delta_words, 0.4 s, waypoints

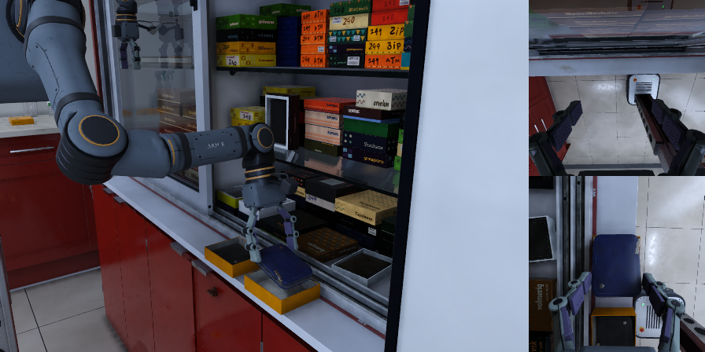R 22 376 801, 18 95 -25, -80 0 -60, 82. L -445 32 1464, 0 100 0, 59 0 -81, 106. Camera 459, 0 26 96, 100 0 0

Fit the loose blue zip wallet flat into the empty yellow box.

R right 1 down 26 away 2 ccw 1 close 3 L right 0
